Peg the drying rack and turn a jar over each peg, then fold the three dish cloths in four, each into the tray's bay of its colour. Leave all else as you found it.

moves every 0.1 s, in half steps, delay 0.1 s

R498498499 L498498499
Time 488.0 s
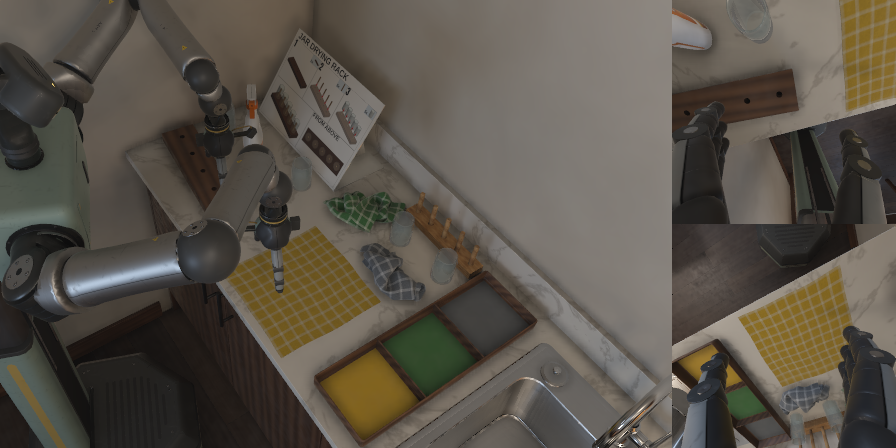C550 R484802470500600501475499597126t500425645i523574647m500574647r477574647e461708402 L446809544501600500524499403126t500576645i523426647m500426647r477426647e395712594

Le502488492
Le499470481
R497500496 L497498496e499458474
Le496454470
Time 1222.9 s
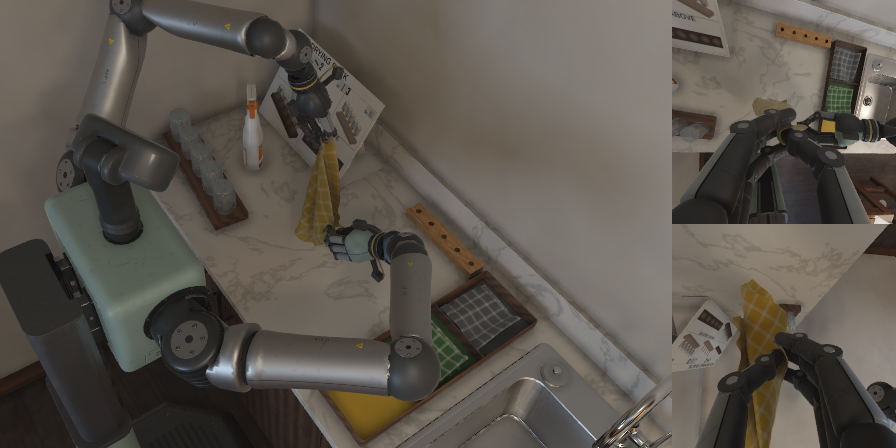C550 R520797484442557558430502429000t500492645i523499645m500508649r477499645e541732368 L509746515532595501563479425000t500503645i523504645m500488650r477501645e411686531

R513484493491504488500 L493510517487466502500
R514484492491504488500 L494510515487466502500e501502503
R513484489491504488500 L495510513487466502500e496500500
R513482489489504487500 L491510511487466502500e501508507
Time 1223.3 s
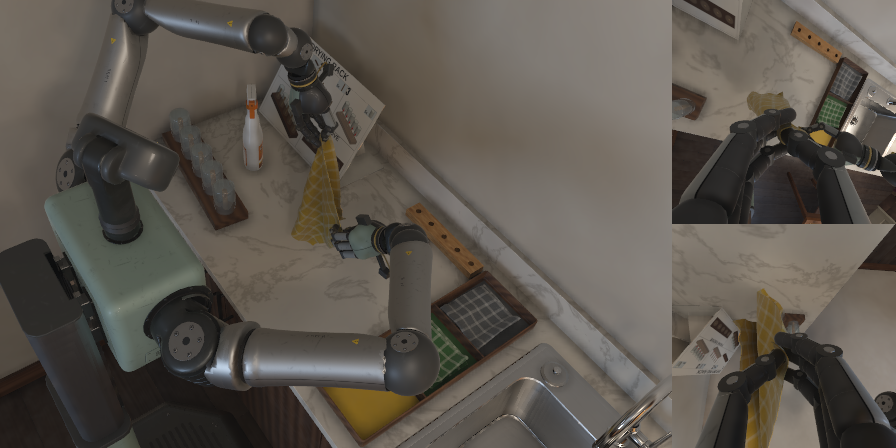C550 R524794483449566556428504431000t500492645i523499645m500508649r477499645e540726367 L508748519531595500580473447000t500503645i523504645m500488650r477501645e411687534

R512482491489506487500 L492514514487464502500e504514514
R513484493491506488500 L494516515488466500500
R513484493489504487500 L492518514487466502500
R513482493489504487500 L493518512487466502500
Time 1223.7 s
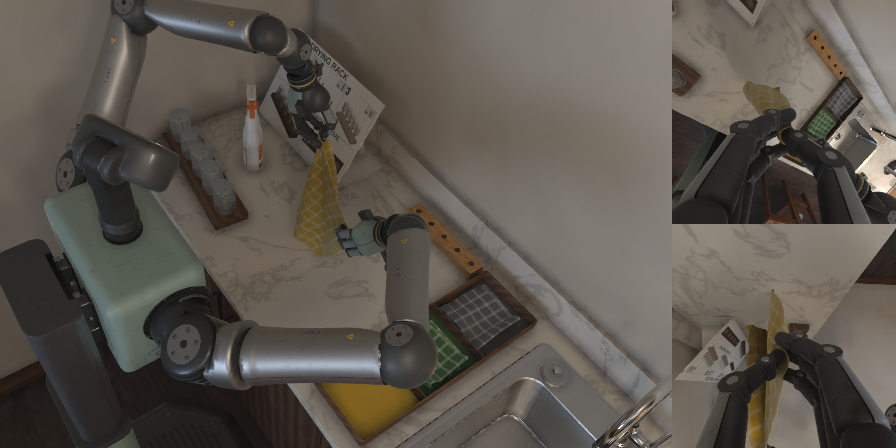C550 R528790480459575552426505433000t500492645i523499645m500508649r477499645e537719368 L507752522531595498592470476000t500503645i523504645m500488650r477501645e410690537

R513482493489506487500 L494518510489466503500
R513482493489506487500 L492520509489466503500
R513482493490504485500 L494520510487466502500
R512484495490504485500 L494522510487466502500
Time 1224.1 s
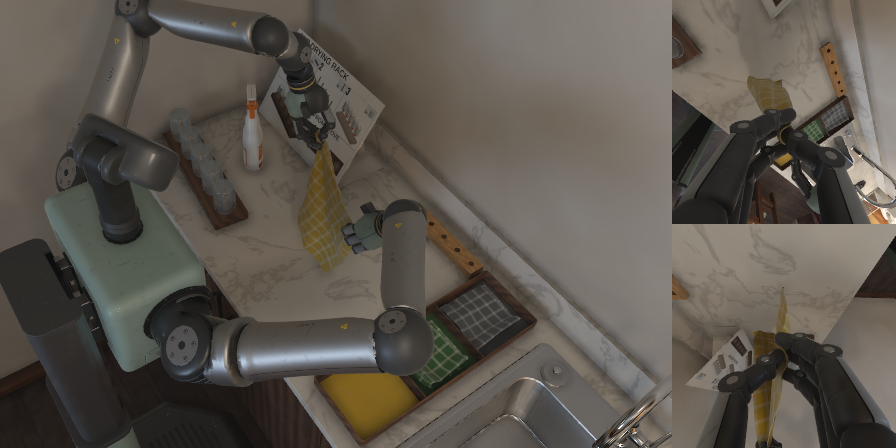C550 R531787479467582548424507436000t500492645i523499645m500509649r477499645e535714370 L506756524529596497596471500000t500503645i523504645m500488650r477501645e411693540

R512484495489506487500 L494524510489466503500e503508506
R512482495489506487500 L495526509489466503500e500500500
R509482496490506485500 L494524506489466503500e502506505
R509482496490506485500 L494526506489464503500
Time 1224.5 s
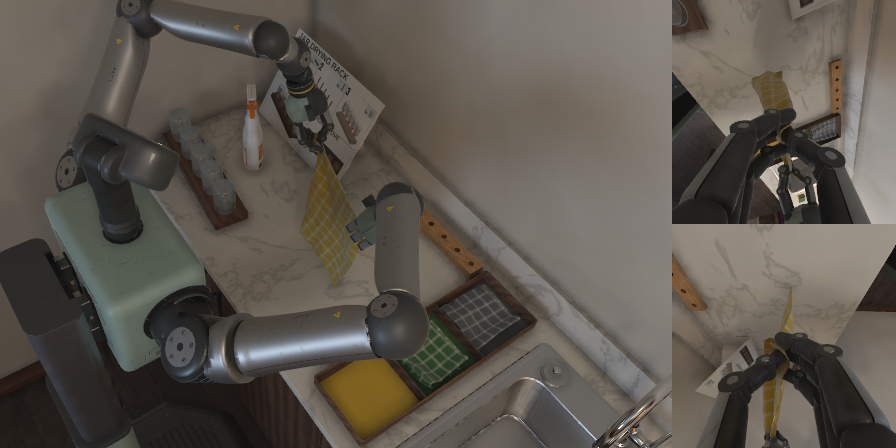C550 R534784478478588542422510438000t500492645i523499645m500509649r477499645e532708373 L506762527528596496593474528000t500503645i523504645m500488650r477501645e410695542

R510482499489504487500 L497528505489466503500
R512482500487506486500 L497530505490472501500
R509482500487506486500 L497528505492480502500
R506482501489504487500 L496526503496488503500
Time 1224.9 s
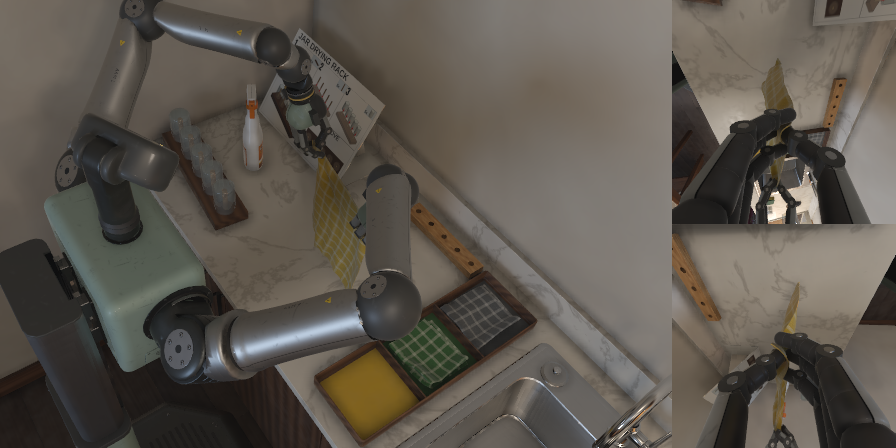C550 R537780478489593535421513440000t500492645i523499645m500509649r477499645e529701377 L505768528527596495583479552000t500503645i523504645m500488650r477501645e411699545

R504484500492504489500 L497522501497494501500
R505486498494504490500 L498518499
R504488500495504493500 L498514499
R503492499495502493500 L498512499500500500500
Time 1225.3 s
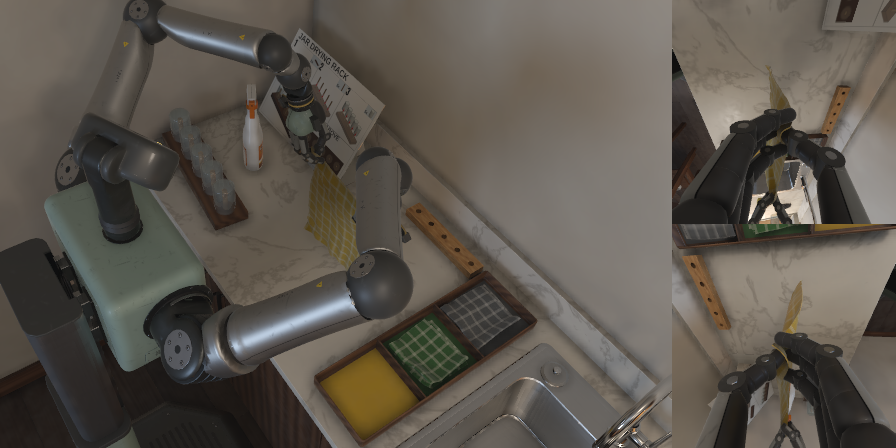C550 R539777478498596529420516442000t500492645i523499645m500509649r477499645e525696382 L505774529526596493580482557000t500503645i523504645m500488650r477501645e412702547

R500494500 L498508499
hold
R499498497500502500500
hold
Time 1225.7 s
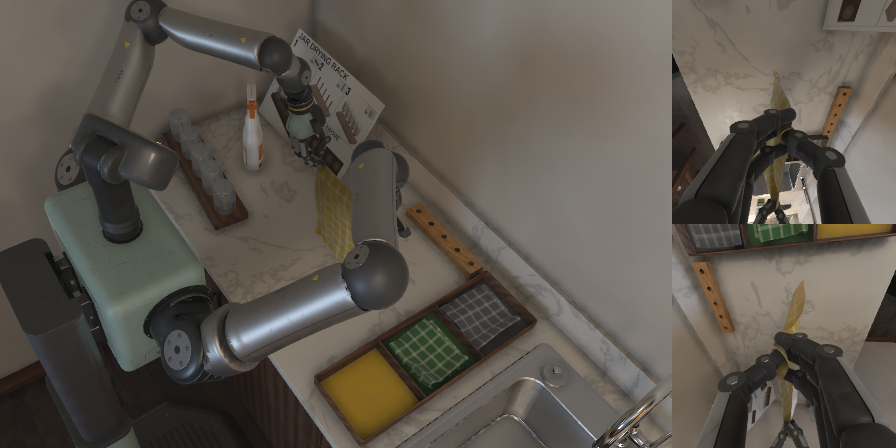C550 R540776479501596527420517442000t500492645i523499645m500509649r477499645e524695384 L505776529526596493580482557000t500503645i523504645m500488650r477501645e412703547

hold
hold
L498500499499498502500
hold
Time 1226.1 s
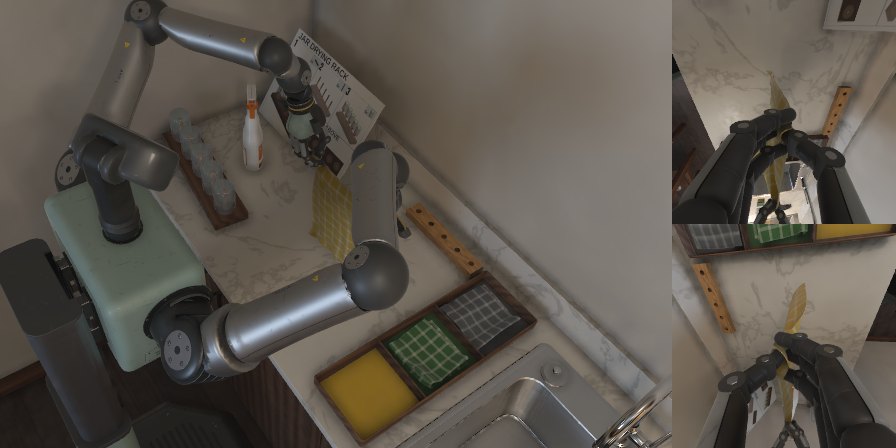C550 R540776479501596527420517443000t500492645i523499645m500509649r477499645e524695384 L505776529526596493580482557000t500503645i523504645m500488650r477501645e412703547

R497500496 L497500498500500500500
L497498498
R497498496
hold
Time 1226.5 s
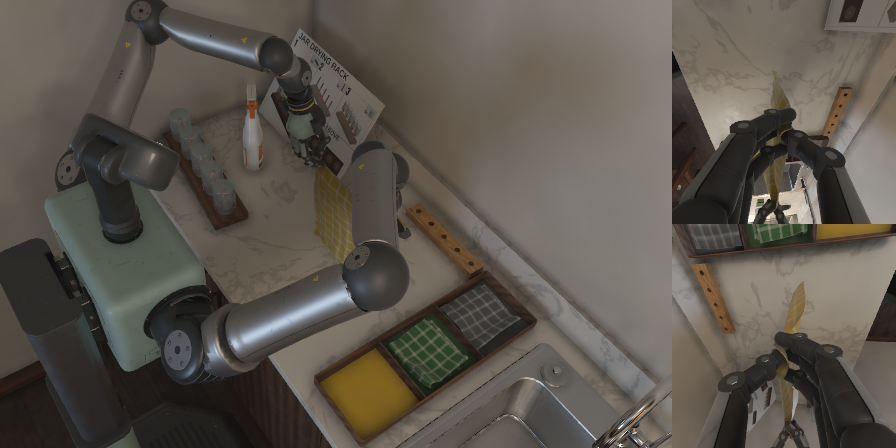C550 R540776478501596527420517443000t500492645i523499645m500509649r477499645e524695384 L505776529526596493580483558000t500503645i523504645m500488650r477501645e412703547

hold
hold
hold
R498498499
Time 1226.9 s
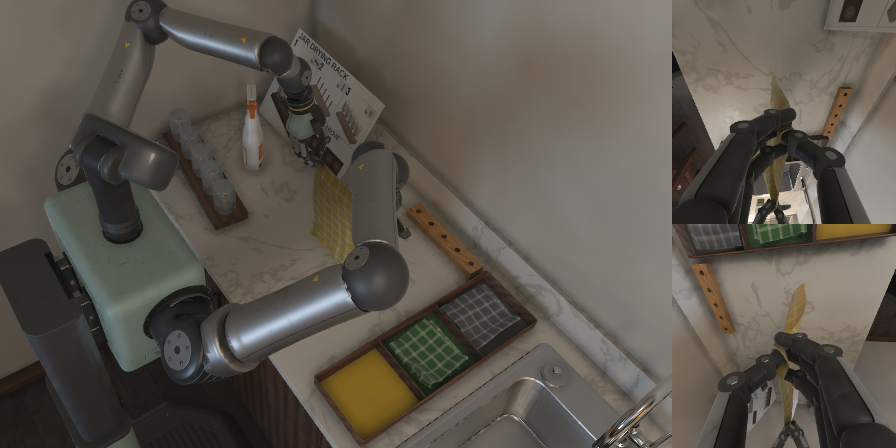C550 R540776478501596527420517443000t500492645i523499645m500509649r477499645e524695384 L505776529526596493580483558000t500503645i523504645m500488650r477501645e412703547

hold
hold
hold
hold
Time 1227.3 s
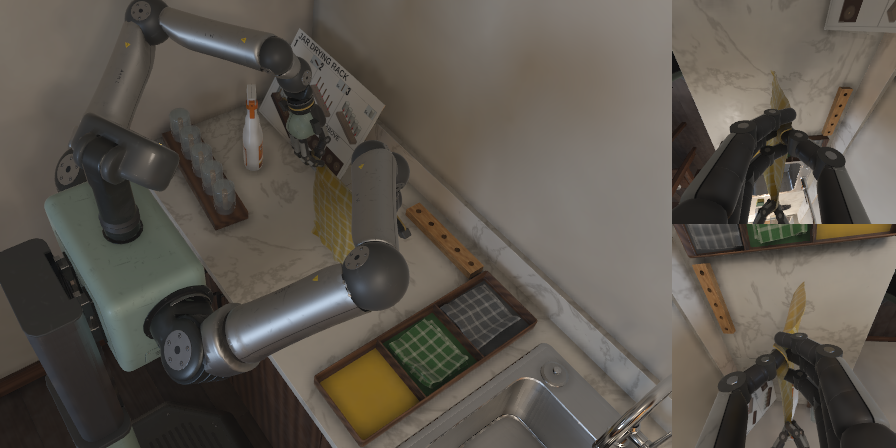C550 R540776478501596527420517443000t500492645i523499645m500509649r477499645e524695384 L505776529526596493580483558000t500503645i523504645m500488650r477501645e412703547

hold
hold
hold
hold
R499506497 L498506499
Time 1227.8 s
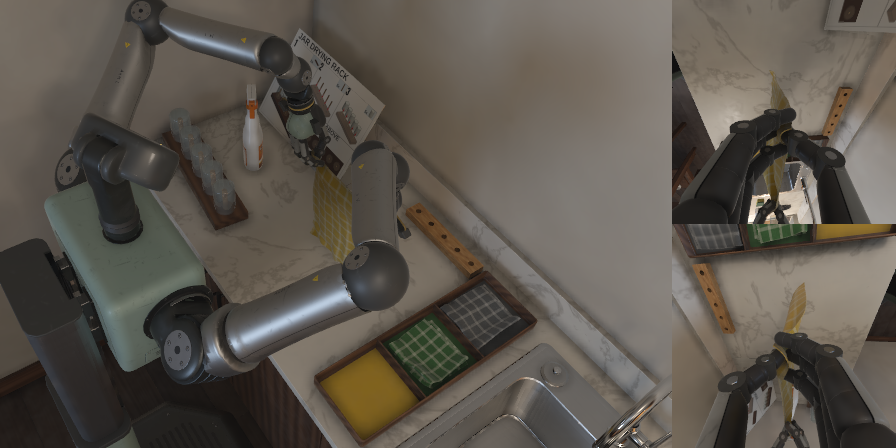C550 R540776478501596527420517443000t500492645i523499645m500509649r477499645e524695384 L505776529526596493580483558000t500503645i523504645m500488650r477501645e412703547

R497516496e501502507 L497516498
R491524492 L491524492
R484528488 L484530488
R474532481 L473532483
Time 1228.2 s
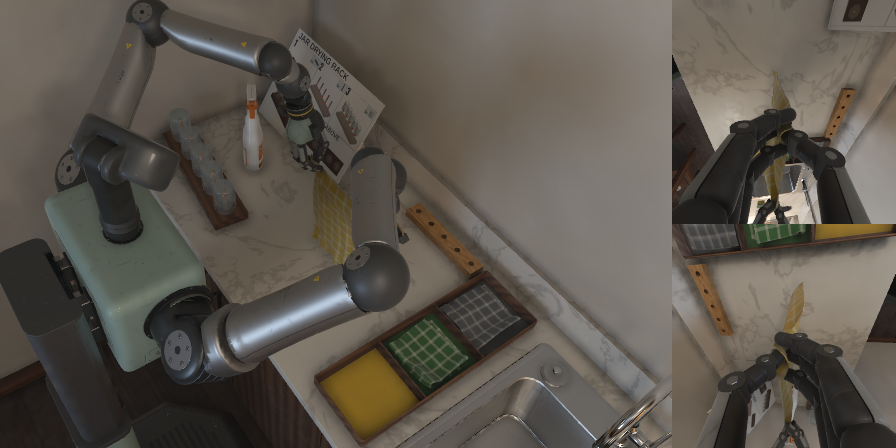C550 R539780478501596527420517443000t500492645i523499645m500509649r477499645e524695384 L504780528526596493580483558000t500503645i523504645m500488650r477501645e412705548

R464534475 L464534475e487510511
R459530470499500502500 L458530472
R456528468 L455528470499500502500
R456526468499500502500 L456526468
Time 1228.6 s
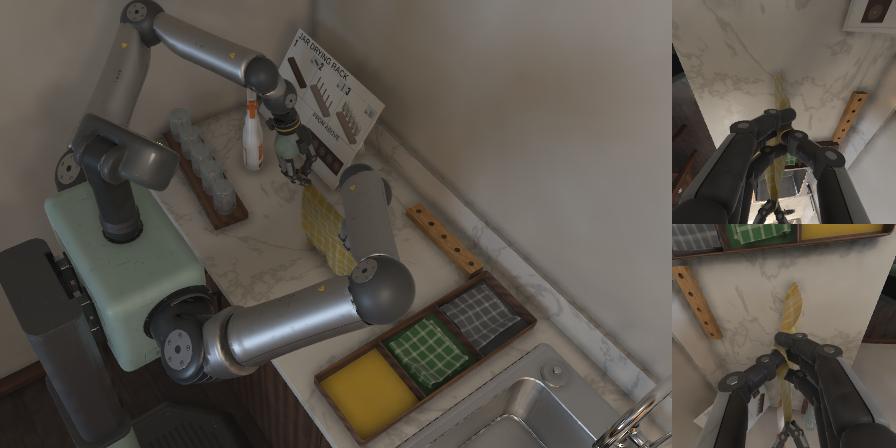C550 R531788472501596527420517443000t500492645i523499645m500509649r477499645e526698380 L497787523526596493580483558000t500503645i523504645m500488650r477501645e408707551

R457526467 L456526468498500503500
R459526468498500503500 L455526470
R458526469e502506492 L457526471498500503500
R459530470496500503500 L458530472498500503500
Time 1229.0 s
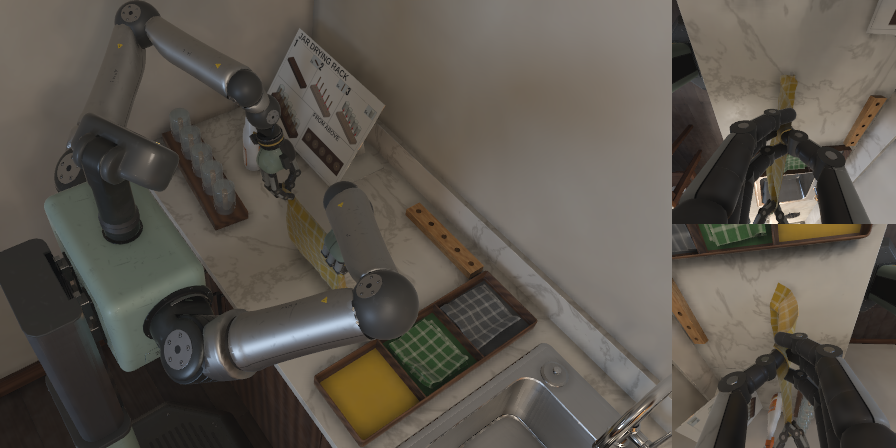C550 R522794466499597526420515442000t500492645i523499645m500509649r477499645e528700376 L488794516524597492580485558000t500503645i523504645m500488650r477501645e405710554

R463536472495500504500 L462536474497500505500
R466542474497500505500 L465542476495500504500e501516507
R472544477497500505500 L471546479495500504500
R472546480496500507500 L471546479496500507500
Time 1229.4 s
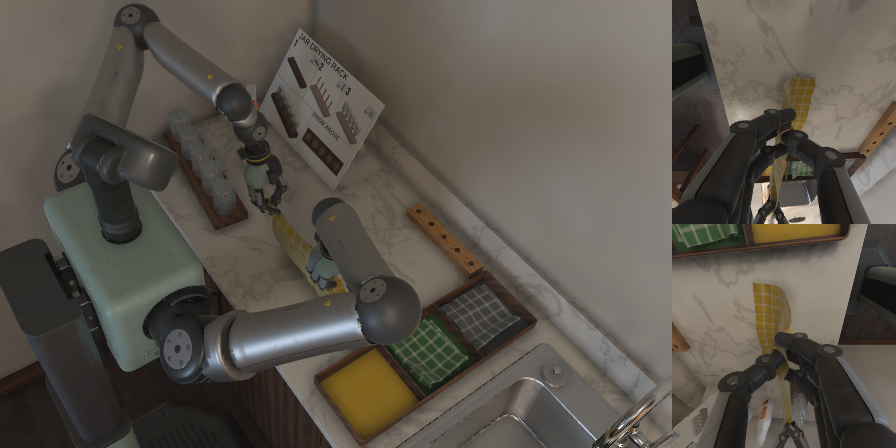C550 R514802460497597523419511442000t500492645i523499645m500509649r477500645e529702375 L480802510521597490580489558000t500503645i523504645m500488650r477501645e403713556

R471546479496498507500 L470546481496500507500
R471546479496498507500e523536508 L470546481496500507500
R472544480497500505500e523540508 L471544482497500505500
R476540482497502505500e517534510 L474542481495500504500
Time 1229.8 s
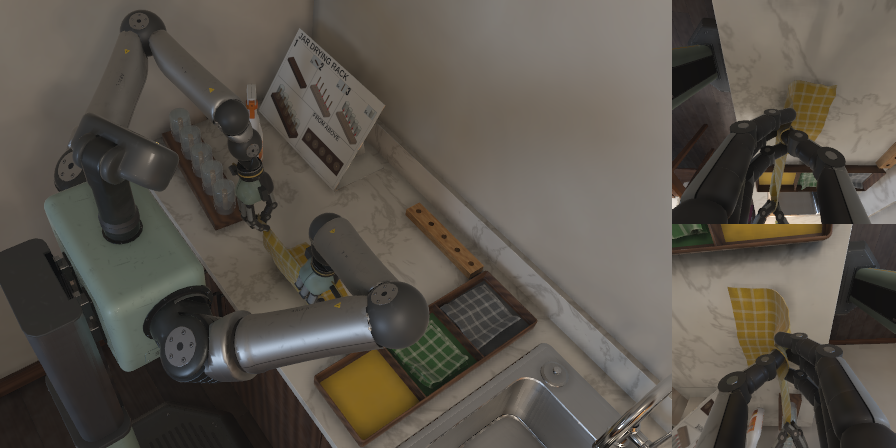C550 R508813456492598520419505441000t500492645i523499645m500509649r477500645e533708377 L474813506516598487581495559000t500503645i523504645m500488650r477501645e405718558

R478536483497500505500 L477538485495500504500
R480530486498500503500 L481528489498500503500
R484524488496500503500 L484522488498500503500
R487516490 L487518490
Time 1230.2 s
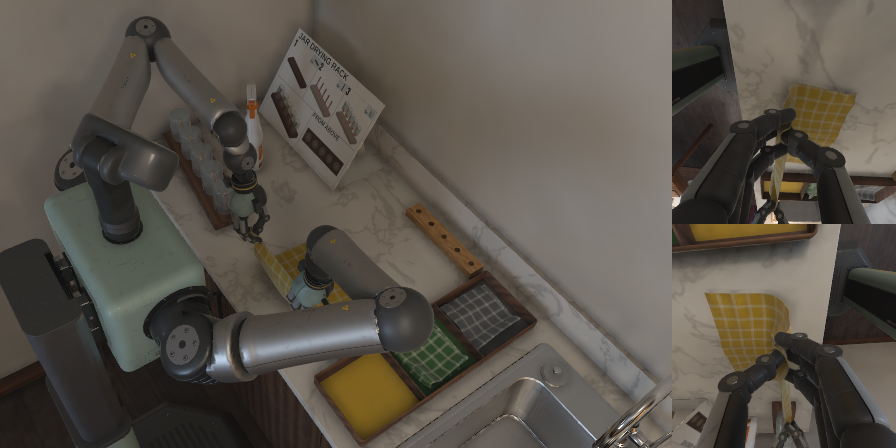C550 R504821453489598518419501442000t500492645i523499645m500509649r477500645e536714379 L470821503513598484581499559000t500503645i523504645m500488650r477501645e407723559

R491510492499500502500 L490512494499500502500
R496506495 L493506496
hold
R499498497
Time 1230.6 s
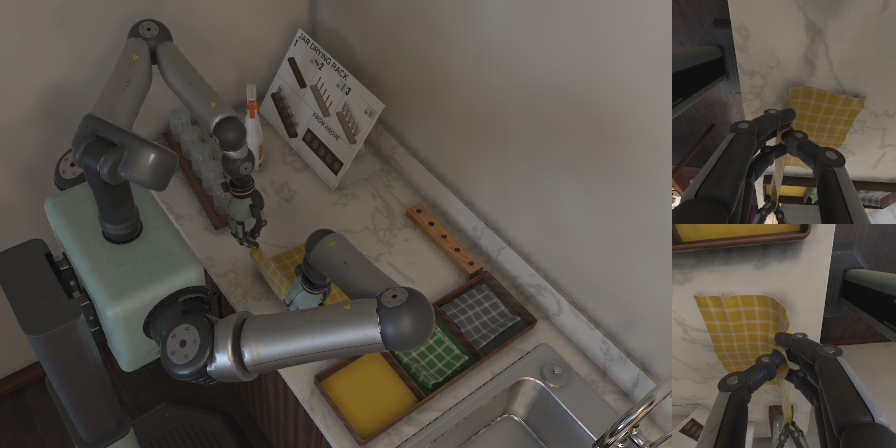C550 R503823452488598517419500441000t500492645i523499645m500509649r477500645e537716380 L468823502512598483581500559000t500503645i523504645m500488650r477501645e408725559

hold
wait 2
R503500502 L503500502500502500500
R509500505499502502500 L510500506499502502500
R515502506497502505500 L517502510498502503500e514496496
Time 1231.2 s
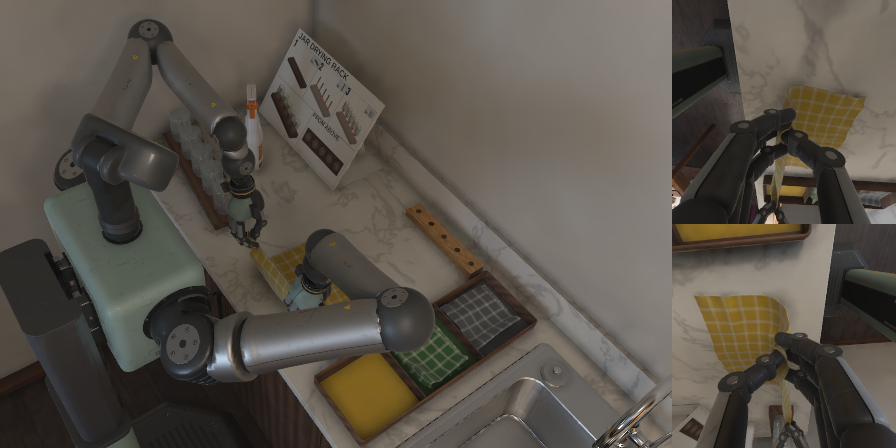C550 R503823452488598517419500441000t500492645i523499645m500509649r477500645e537716380 L469823502512598483581500558000t500503645i523504645m500488650r477501645e408725559

R520504509497502505500 L524504511497502505500
R527506513497504505500 L529504514496502507500
R531506515496504507500 L533506519496502507500
R532506516495504509500e508520511 L537506521496504507500
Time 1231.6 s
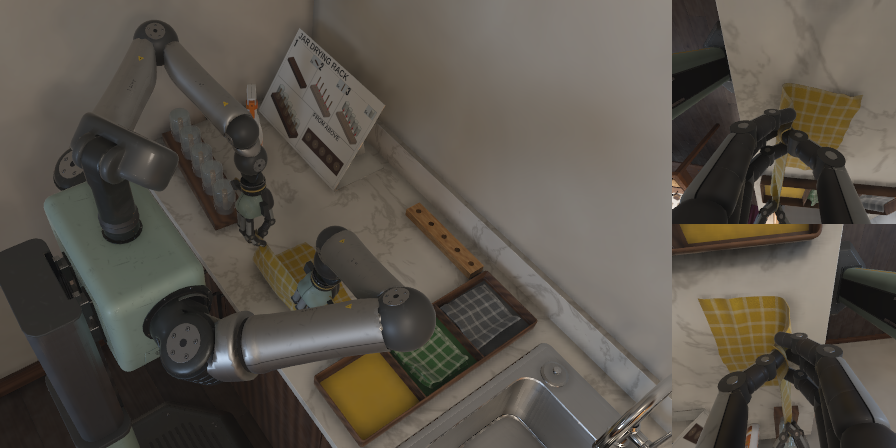C550 R508824454484598515418495443000t500492645i523499645m500509649r477500645e538718381 L474824505508598481582505557000t500503645i523504645m500488650r477501645e412725558

R532508516495504509500e510532515 L535508520494504506500
R532510516495504509500 L536508518494502506500
R531512515493504508500 L536510518496502507500
R531514515493504508500 L533512519495504509500
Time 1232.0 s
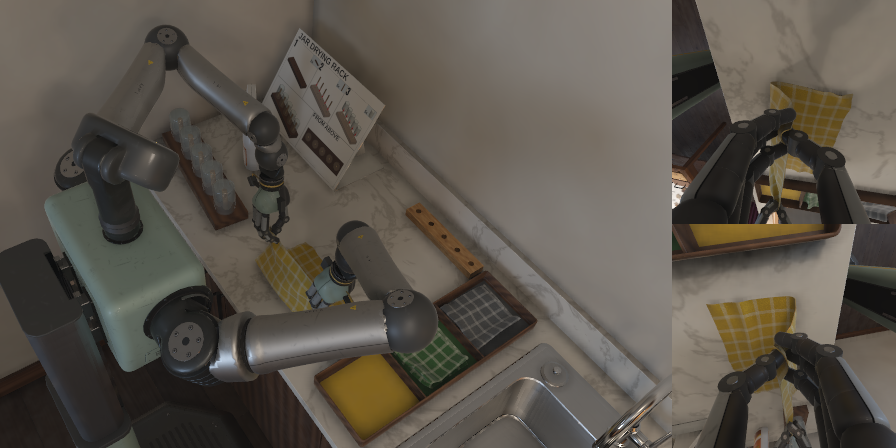C550 R515827458478597511417487446000t500492645i523499645m500509649r477500645e540722383 L482826509502597476583512554000t500503645i523504645m500488650r477501645e418726557

R529516514494502510500 L533516519495504509500
R526518515494502510500 L534518517495502509500
R526520515494502510500 L532520516494502510500
R526522515494502510500 L528524516494502510500
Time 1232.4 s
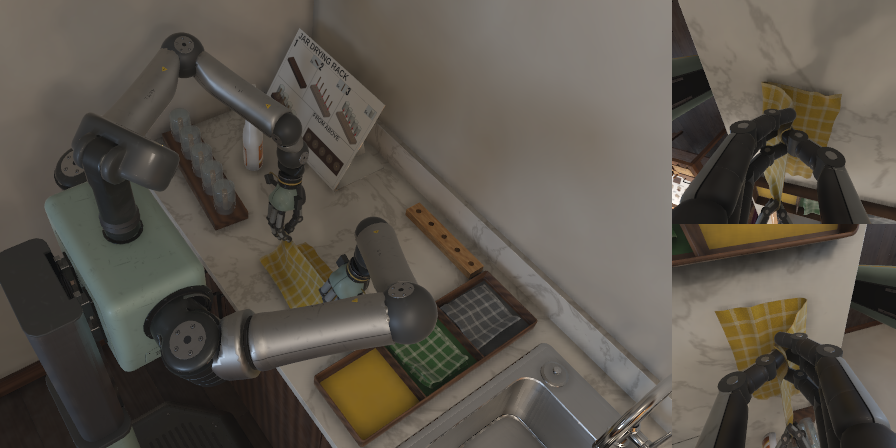C550 R522830461471595507417478449000t500492645i523499645m500509649r477500645e541726389 L490830514495596472583520552000t500503645i523504645m500488650r477501645e427729554

R524524514495502509500 L528526516494500510500
R521526512496500507500 L526526515494500510500
R518528513496500507500 L523528513495500509500
R516530512496500507500e504542534 L519532511496500507500
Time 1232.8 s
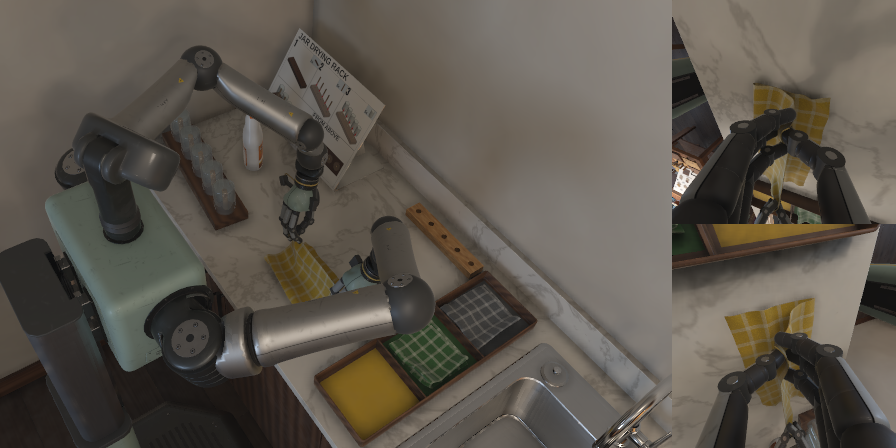C550 R527836465464593503419470450000t500492645i523499645m500509649r477500645e541730397 L496836517486593467582530550000t500503645i523504645m500488650r477501645e438733549

R515530511496500507500 L517536510496500507500
R510530506497502505500 L514532508497500505500
R507526504498500503500 L509528508498500503500
R503520502499500502500 L503524504499500502500
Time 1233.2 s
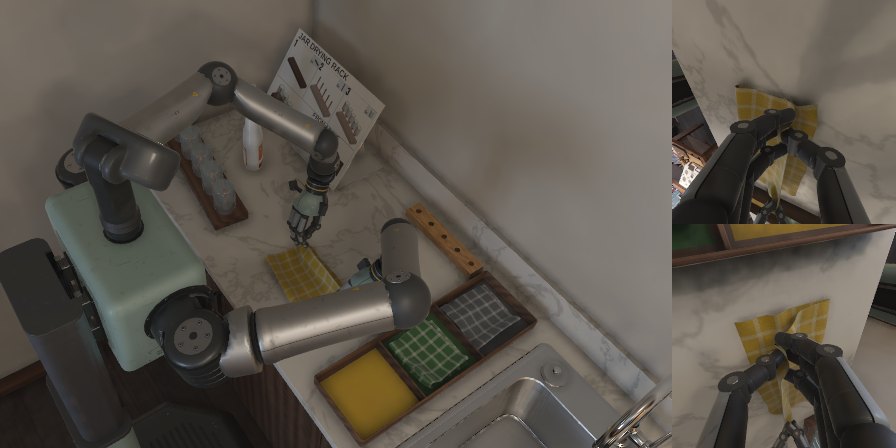C550 R531843467459591500420464452000t500492645i523499645m500509649r477499645e541737403 L500843520481591464580536548000t500503645i523504645m500488650r477501645e446739544

R500518500 L500520500
R498514499 L498516499500500500500
R498510499500500500500 L498512499
hold
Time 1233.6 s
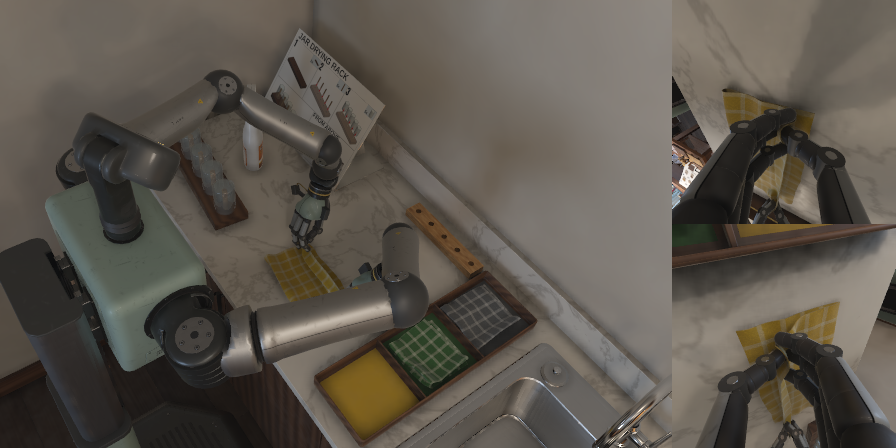C550 R532848467458591499421463452000t500492645i523499645m500509649r477499645e541740405 L501848520480591464580537548000t500503645i523504645m500488650r477501645e448743542

hold
R497498501
hold
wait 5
R498498499t500505497i500502501m500492497r500501501 L498498499499500502500t500496497i500498500m500510495r500498500
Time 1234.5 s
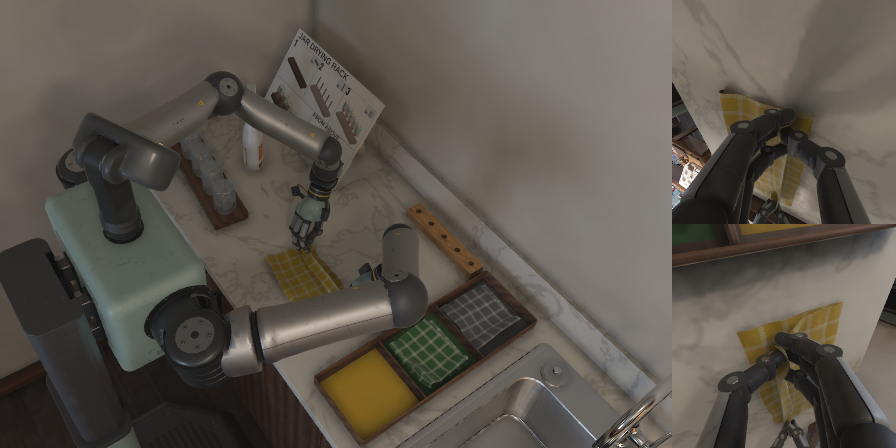C550 R532848467458591499421463452000t500492645i523499645m500509649r477499645e541741406 L501849520480591464580537548000t500503645i523504645m500488650r477501645e448743542

R500498500t500496499i500511502m500501498r500511502 L500498500t500507500i500487502m500501497r500489502
R502498501t500486500i500515501m500511498r500515501 L500498500500500500500t500518500i500476502m500491497r500485501
R502496501t500483500i500520501m500515498r500520501 L502498501t500521501i500480501m500488498r500480502
R500496500t500484500i500516500m500514499r500516500 L502498501t500520500i500485500m500488499r500484501
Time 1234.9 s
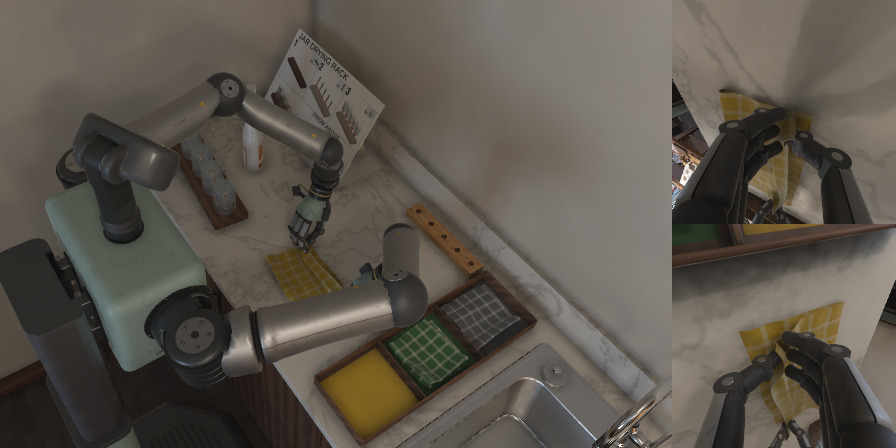C550 R532848468458591499421463452009t500486645i523509646m500513647r477509646e541741406 L502849521479591463579538548008t500511645i523490647m500485647r477490646e449744541

R502496501t500491500i500512501r500512501 L502498501t500511500i500490500r500488501
R502498501 L502496501m500497500r500494500
R502498501r500503500
R502498501 L502498501
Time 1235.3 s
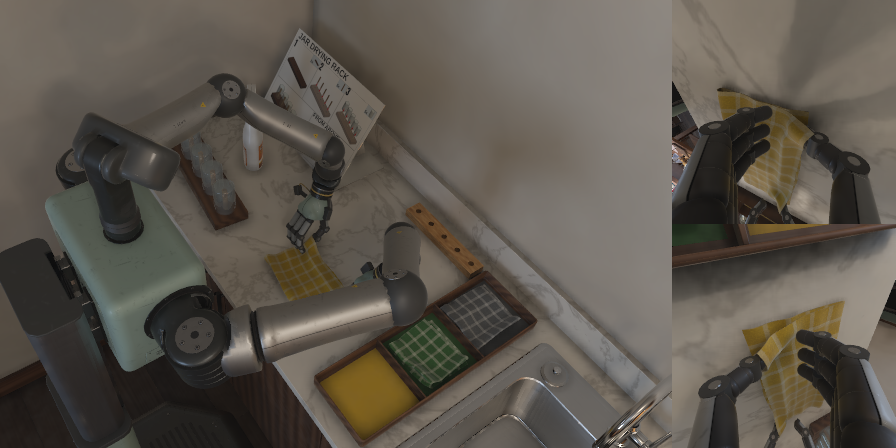C550 R533848468458591499421463452031t500475645i523523647m500524646r477523647e541741406 L503849521479591463579538548032t500525645i523477647m500476646r477477647e450744540

R502498501 L502498501
R500498500 L500498500
R500498500
L498498499
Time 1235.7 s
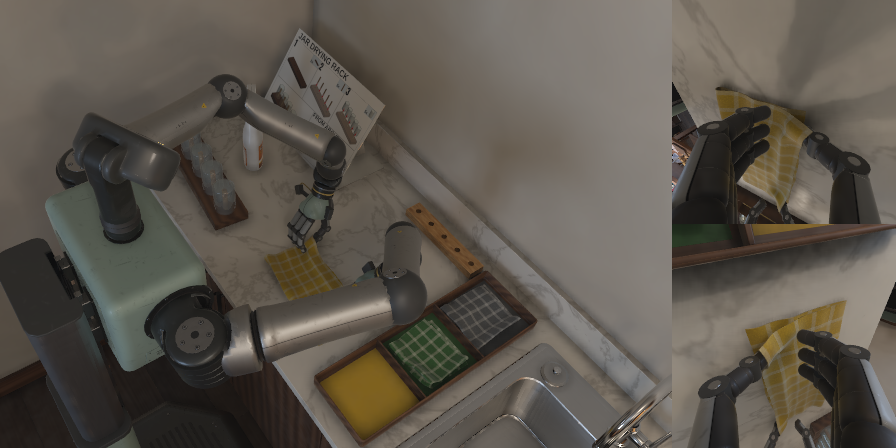C550 R534848468458591499421463452032t500475645i523523647m500524646r477524647e541741407 L504849522479591463579538548032t500526645i523476647m500476647r477476647e451744540

hold
hold
R502498501t500498500i500502500m500501500r500502500 L501498503t500502500i500498500m500498500r500498500
R507496504i500503500m500502500 L506496506
R510496506r500502500 L510496506i500498500
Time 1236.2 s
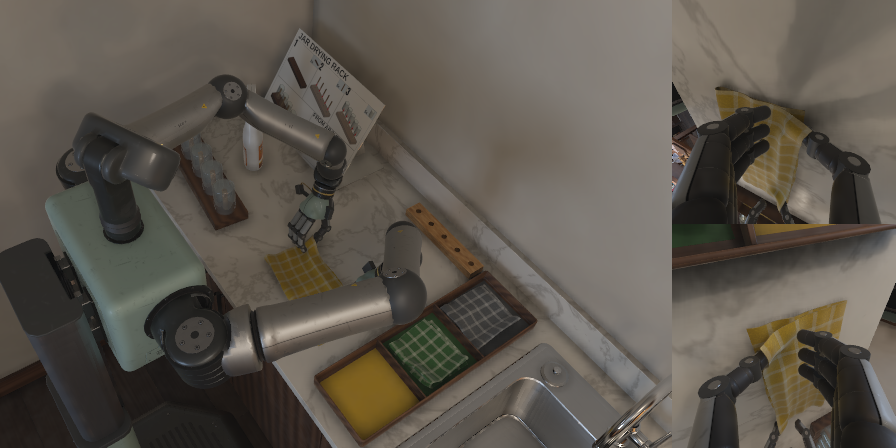C550 R534848469458591499421463452032t500474645i523524647m500524646r477524647e541741407 L504848522479591463579538548033t500526645i523476647m500476647r477476647e451744539

R513494510i500501500 L514494508
R514490508501500498500 L512490507501500498500
R510484506502500497500 L510484506502500497500
R505480503502500497500 L504480505503500495500
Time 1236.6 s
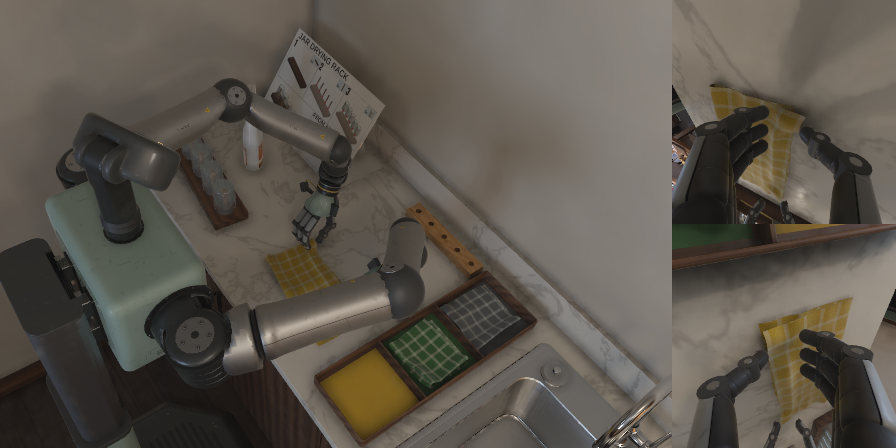C550 R538847471458591500421463452035t500473645i523526647m500526646r477526647e540740410 L507847524479591463579537548036t500527645i523474647m500474647r477474647e453744537

R502478501503500495500 L501478503503500495500
R502478501503500495500 L502478501503500495500
R502478501503500495500 L503478499503500495500
R501482503 L500482500502500497500
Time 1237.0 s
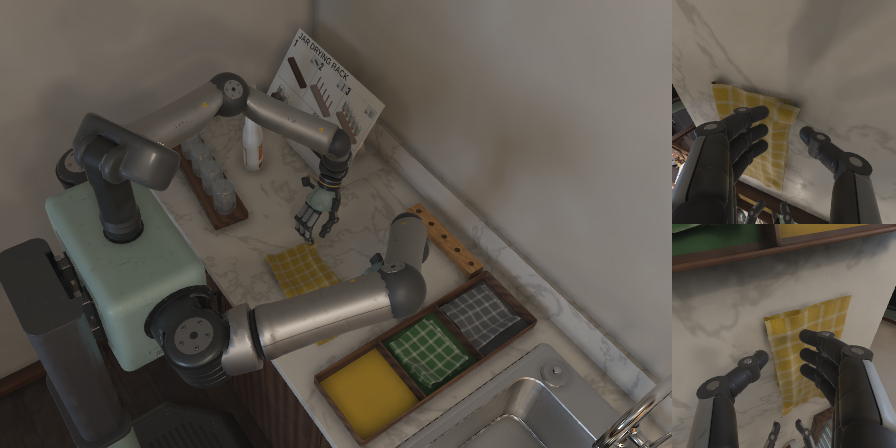C550 R539843471461592501419467451036t500473645i523526647m500526646r477526647e540737408 L509843525483592466581533549036t500527645i523474647m500474647r477474647e452741538

R499486502502500497500 L499488502501500498500
L497492501501500498500
hold
hold
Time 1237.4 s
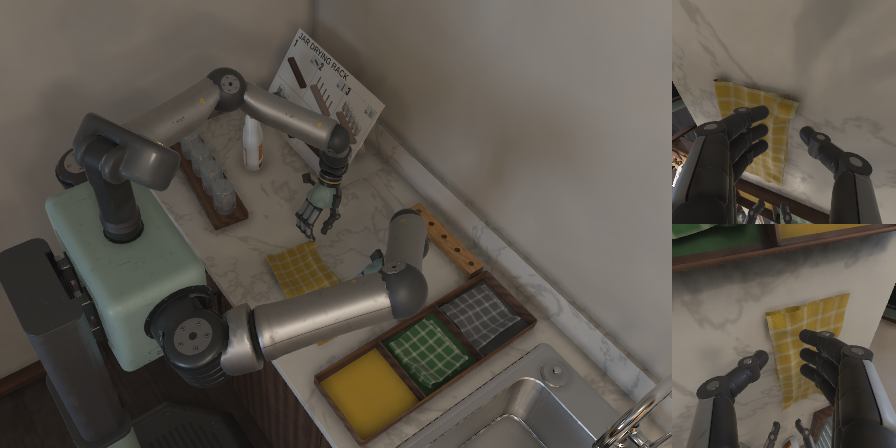C550 R540840472463593503419469451036t500473645i523526647m500526646r477526647e540735406 L509840525485593467581531549036t500527645i523474647m500474647r477474647e450738539

hold
R491492500498508499500t500503500i500497500m500497500r500497500 L495494497501508498500t500503500i500497500m500497500r500497500
R484486500499516497500t500504499i500498500m500499500r500498500 L489490499502516497500t500507500i500493500m500493500r500493500
R475476500499524493500t500502500r500499500 L485482498503524495500t500510500i500490500m500490500r500490500
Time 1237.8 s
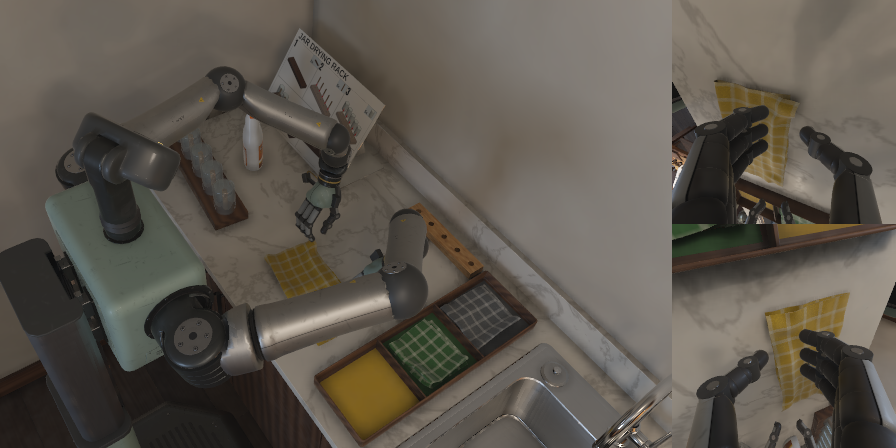C550 R539839472464593503417469454034t500474645i523525647m500525646r477525647e541735404 L509840525484593468584530546038t500528645i523473647m500473647r477473647e450737539

R468470500499530493500t500502500i500499500r500499500 L480478498504530493500t500512500i500488500m500489500r500489500e496482500
R467468502499532493500t500501500m500498500 L480476498505534491500t500513500i500488500m500488500r500488500e495486502
R467470502499534493500t500501500 L479478500505536491500t500511500i500490500m500490500r500489500e495486502
R466472504499534493500t500499500 L481480501503534490500m500493500
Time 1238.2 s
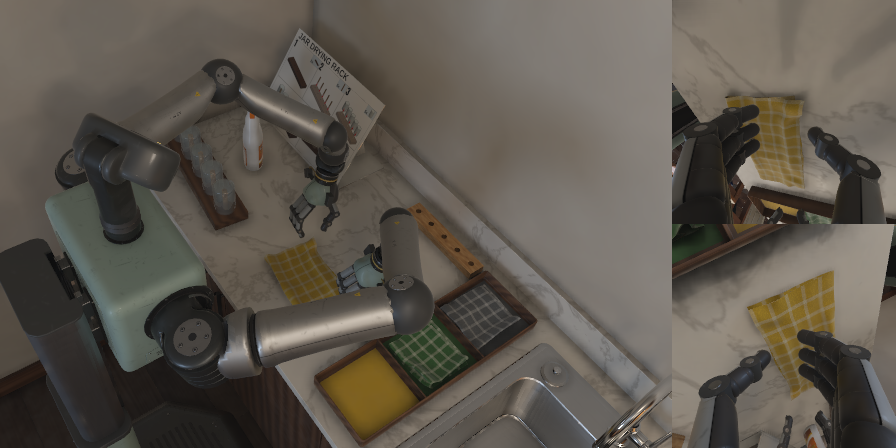C550 R533834473470595510408474472031t500476645i523524647m500525646r477524647e542734397 L506836525483595474593524529060t500539645i523462647m500462647r477462647e448733540

R465474505498532492500 L482482499502534492500
R461478508498532492500e498488495 L482486499504534493500
R457484508499534493500 L483488497505534491500i500499500e496488500
R453488510499534493500 L484494496505534491500e492498507
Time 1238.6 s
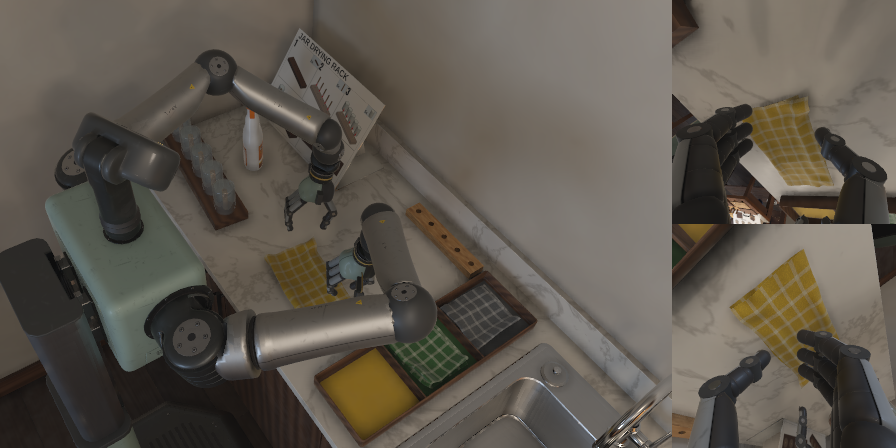C550 R526829474479597515402479496030t500475645i523523647m500523646r477523647e542732393 L502832525483597481598518504073t500546645i523456647m500455647r477455647e445728541

R451490514499534493500 L486496497505534491500
R450492515499534493500 L488498498503534490500
R451492514498534492500 L488498498502534492500
R449492513498534492500 L486500497504536493500
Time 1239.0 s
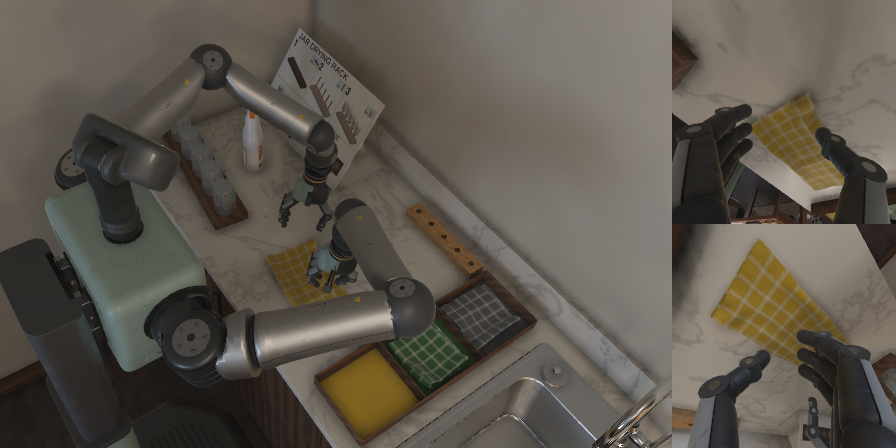C550 R516827477489598519404485522030t500475645i523523647m500523646r477523647e541731396 L500832525486598489597511479073t500546645i523456647m500455647r477455647e443726542

R449492513499532493500t500501500 L486498497505534491500
R451492514499532493500 L484498496505534491500e488498509
R452494512498534492500 L486498497505534491500e489506512
R451492514499534490500 L486500497503534490500e487502511
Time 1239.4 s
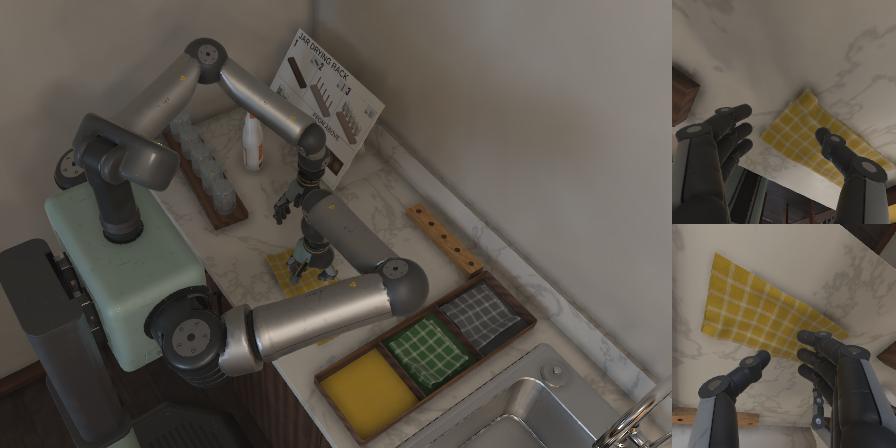C550 R506825480499598520411490545030t500475645i523523647m500523646r477523647e539729406 L497832524490599495589507454073t500546645i523455647m500455647r477455647e440723543

R453492515500534491500 L487498495503534490500
R457494510499530493500e471486559 L489498496504530493500
R466494508498524495500e466472552 L490498497503522495500
R475496504499518497500e469472538 L493498496502516497500
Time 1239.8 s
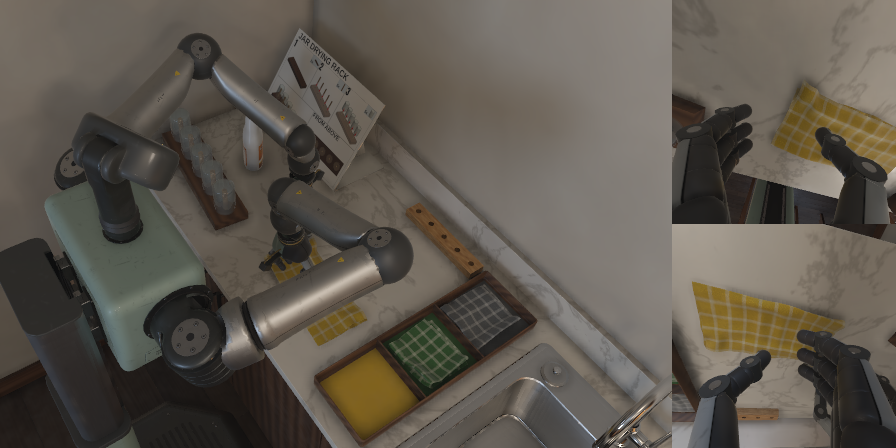C550 R495824484511598517426496567029t500476645i523523647m500523646r477523647e531724423 L495832524496600501573503432073t500546645i523455647m500455647r477455647e436721545

R482496504499512497500e478480527 L495498497502512497500
R491498500e488490514 L497498496501508498500
R498498499500502500500
hold
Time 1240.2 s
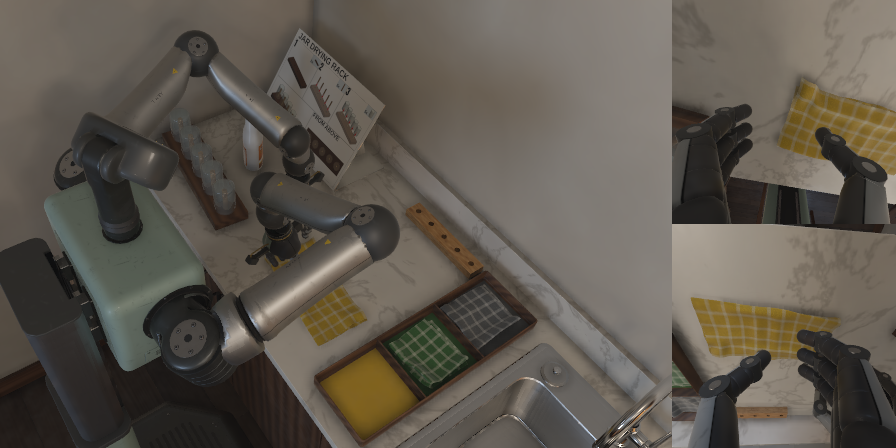C550 R492823485514598516432498573029t500476645i523523647m500523646r477523647e527721426 L494832524498600502568502427073t500546645i523455647m500455647r477455647e435721546

hold
hold
hold
B499497495
